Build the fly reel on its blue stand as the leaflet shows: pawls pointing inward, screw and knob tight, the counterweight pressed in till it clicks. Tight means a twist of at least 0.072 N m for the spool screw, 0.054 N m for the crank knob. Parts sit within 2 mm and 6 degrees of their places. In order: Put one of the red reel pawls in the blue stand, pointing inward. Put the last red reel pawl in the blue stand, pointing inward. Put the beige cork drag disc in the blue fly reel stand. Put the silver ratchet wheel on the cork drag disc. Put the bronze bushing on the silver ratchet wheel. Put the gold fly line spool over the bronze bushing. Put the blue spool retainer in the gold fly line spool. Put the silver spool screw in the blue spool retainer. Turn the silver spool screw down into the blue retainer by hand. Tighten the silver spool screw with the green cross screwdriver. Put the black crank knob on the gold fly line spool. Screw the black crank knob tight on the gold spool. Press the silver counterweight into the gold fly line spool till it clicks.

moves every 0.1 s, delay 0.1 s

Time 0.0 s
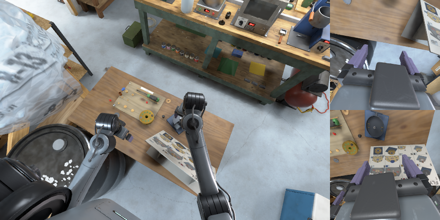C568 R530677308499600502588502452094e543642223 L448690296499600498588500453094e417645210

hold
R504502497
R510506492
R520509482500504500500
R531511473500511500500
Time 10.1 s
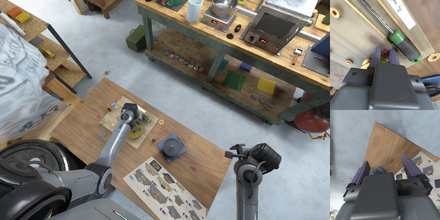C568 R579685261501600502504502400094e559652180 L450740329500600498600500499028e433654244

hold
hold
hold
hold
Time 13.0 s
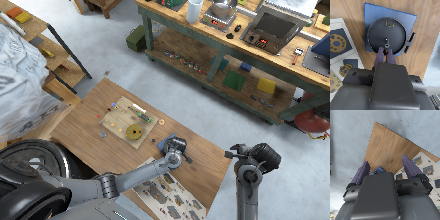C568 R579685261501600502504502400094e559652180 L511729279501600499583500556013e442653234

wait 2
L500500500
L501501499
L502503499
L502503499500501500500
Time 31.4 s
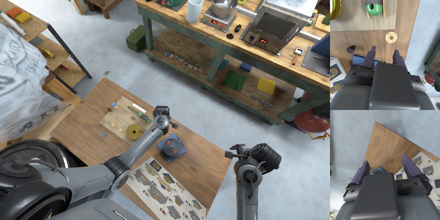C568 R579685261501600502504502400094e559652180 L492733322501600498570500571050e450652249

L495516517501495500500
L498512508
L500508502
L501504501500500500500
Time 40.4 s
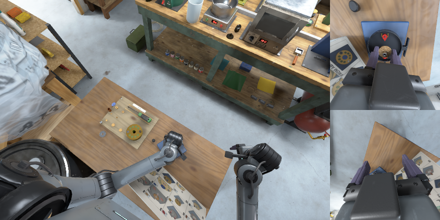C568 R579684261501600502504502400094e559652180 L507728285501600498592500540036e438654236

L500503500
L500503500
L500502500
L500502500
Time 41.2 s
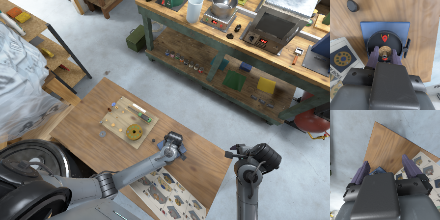C568 R579684261501600502504502400094e559652180 L507730285501600498592500540036e439654235

L500503500
L500502500
L500502500
L500502500
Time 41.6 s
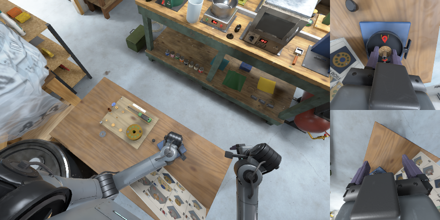C568 R579685261501600502504502400094e559652180 L507731285501600498592500540036e440654235

L500502500
L500503500
L500503500
L500502500
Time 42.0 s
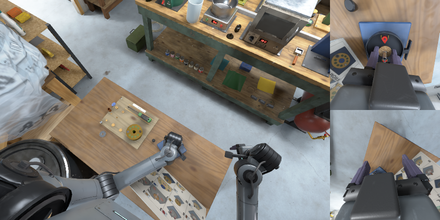C568 R579685261501600502504502400094e559652180 L507732285501600498592500540036e441654234

L500502500
L500503500
hold
L501502500
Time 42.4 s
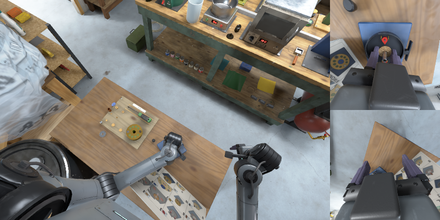C568 R579684261501600502504502400094e559652180 L507733285501600498592500540036e441653234

L500503500
L500502500
L500502500
L500503500
hold
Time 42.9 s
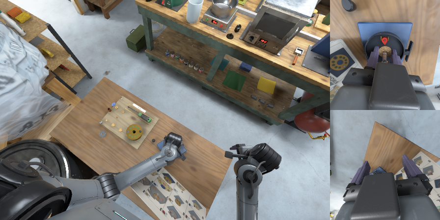C568 R579684261501600502504502400094e559652180 L507734285501600498592500540036e442653234

L500504500
L500503500
L499502499
L499502499500500501500
hold
L500500500500500500500
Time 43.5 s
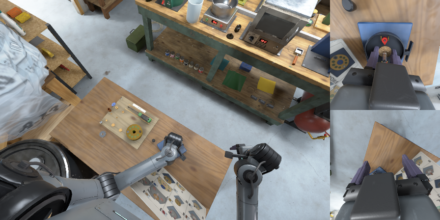C568 R579685261501600502504502400094e559652180 L507734285500600498592501540036e442653234

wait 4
L500500500500500500518
hold
hold
hold
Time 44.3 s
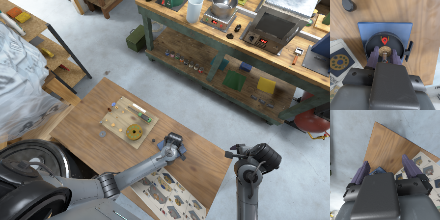C568 R579684261501600502504502400094e559652180 L507734285500600498592500540036e442653234

hold
hold
hold
L500493500
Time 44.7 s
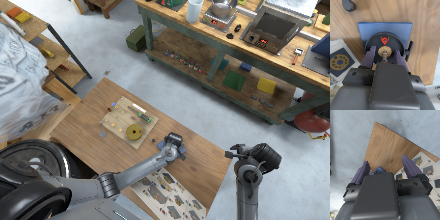C568 R579684261501600502504502400094e559652180 L507734285500600498592500540054e442653234

L500484500
L499475500
L498470502
L491474512
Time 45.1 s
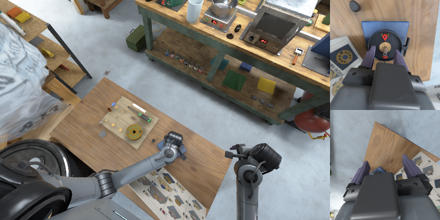C568 R579684261501600502504502400094e559652180 L507726285501600498592500540054e438654236

L481482525
L471491534
L466498538500501500500
L463502538
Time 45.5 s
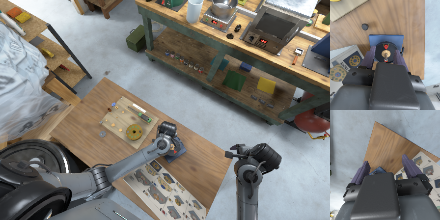C568 R579684261501600502504502400094e559652180 L497719297501600498592500540054e432655241

L463504538500501500500
L461505535500502500500
L458506531
L455507526
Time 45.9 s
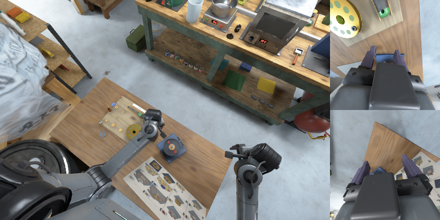C568 R579684261501600502504502400094e559652180 L481721313501600498593500538054e432655240

L453507523501501500500
L451506519
L449506515500501501500
L448507511500501501500
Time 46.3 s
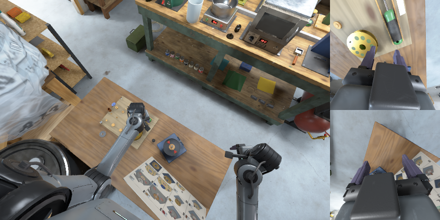C568 R579684261501600502504502400094e559652180 L459724322501600498593500537054e432655238

L447508507
L447507501500501500500
L447506496500502500500
L447506491
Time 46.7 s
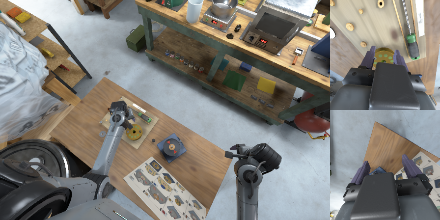C568 R579684261501600502504502400094e559652180 L436727325501600498594500535054e432654236

L447505487
L449504484501501501500
L451505481
L453509478500501500500
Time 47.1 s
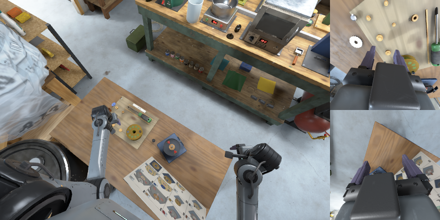C568 R579685261501600502504502400094e559652180 L413729318501600499594500533054e433654232

L455512478500501500500
L464514481
L475516486
L486515493
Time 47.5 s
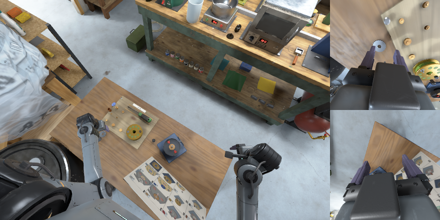C568 R579685261501600502504502400094e559652180 L395735310501600499595499532054e435654231

L494512498
L498508500
L500505500
L500502500
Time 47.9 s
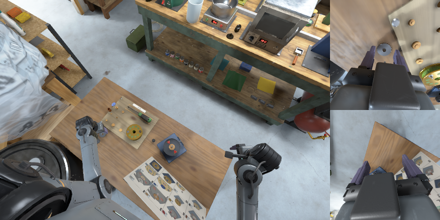C568 R579684261501600502504502400094e559652180 L393740308501600499595500532054e434654232

hold
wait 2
L500502499
L500503498
L500503498
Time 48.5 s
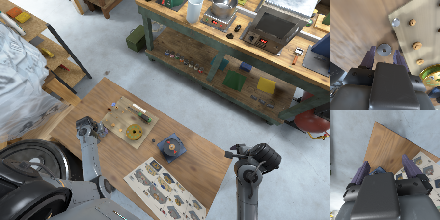C568 R579685261501600502504502400094e559652180 L393740308501600499595500532054e434654232

L500503499
L500504500
L499505500
L499505500
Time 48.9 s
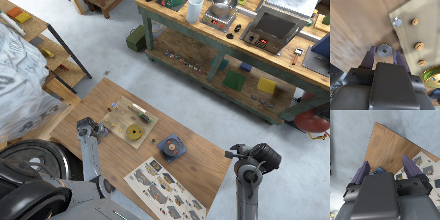C568 R579684261501600502504502400094e559652180 L393742308501600499595500532054e434654232

L500504500
hold
hold
L500500500500500500460
L500500500500500500460
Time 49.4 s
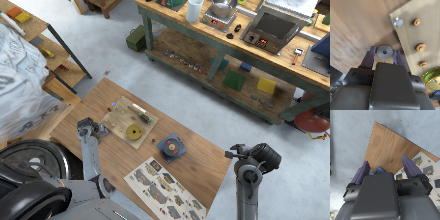C568 R579685261501600502504502400094e559652180 L393743308501600499595500532054e433654233

L500500500500500500460
hold
hold
L500500500500500500460
L500500500500500500490
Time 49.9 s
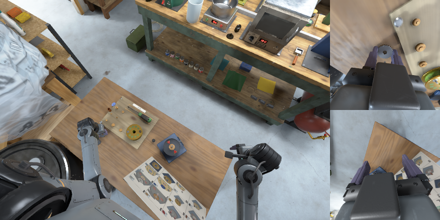C568 R579685261501600502504502400094e559652180 L393743308501600499595500532041e433654233

L500493500500500500490
L501484501500500500490
L511477507
L524474514499501500500
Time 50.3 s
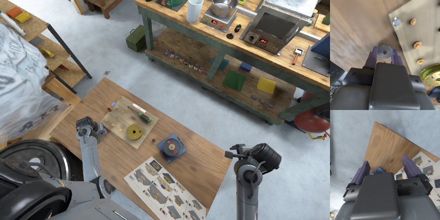C568 R579685261501600502504502400094e559652180 L393739308500600499595500532041e434654232

L536478520
L542484522500501500500
L547490522
L549494520500501500500
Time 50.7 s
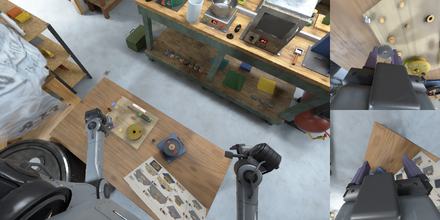C568 R579685261501600502504502400094e559652180 L410730317500600498595501531041e433654230

L551494517
L552493513500502499500
L554493509
L554492507500501500500
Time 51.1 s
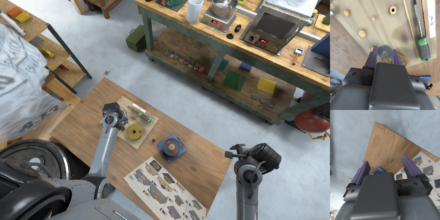C568 R579685261501600502504501400094e559652180 L432727324500600498596500529041e431654234

L554492502500501500500
L553493496
L552493490500501499500
L550493486500502500500
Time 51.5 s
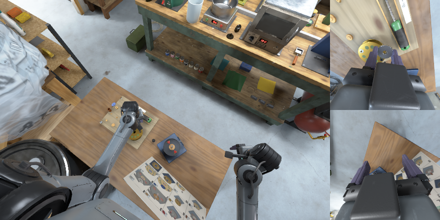C568 R579685261501600502504501400094e559652180 L456724323500600498596501528041e430655238

L547492482
L545492479500501499500
L544493474500501499500
L544494469500502500500
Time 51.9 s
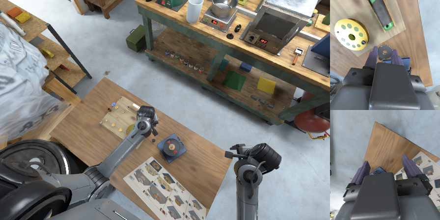C568 R579685261501600502504501400094e559652180 L477721315500600499597500526041e430655239

L542494467
L541494465499501499500
L539495463499501499500
L536496461
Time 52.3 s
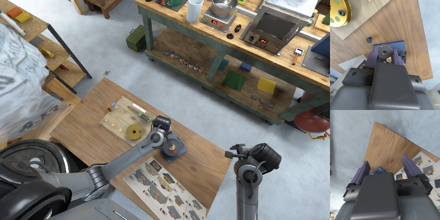C568 R579685261501600502504501400094e559652180 L495718300500600498597500524041e430655241

L529500467500501500500
L521505475
L513507484
L505508492
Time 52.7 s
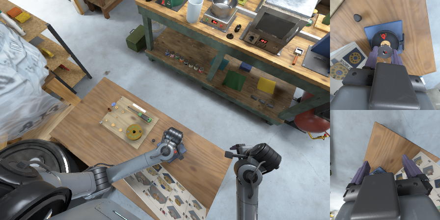C568 R579684261501600502504501400094e559652180 L507719286500600498597500523041e433655242

L501507498
L500505500
hold
hold
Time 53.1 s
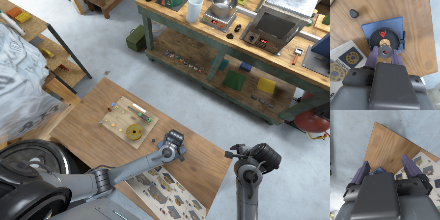C568 R579684261501600502504502400094e559652180 L508722285500600498597500523041e434654240

hold
L500501500
L500502499
L500504499
L500505499
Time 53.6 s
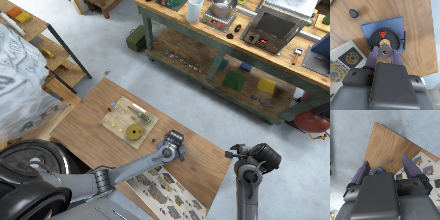C568 R579685261501600502504502400094e559652180 L508722285500600498597500523041e434654239

L500504499
L500503500
L500503501
L500503500
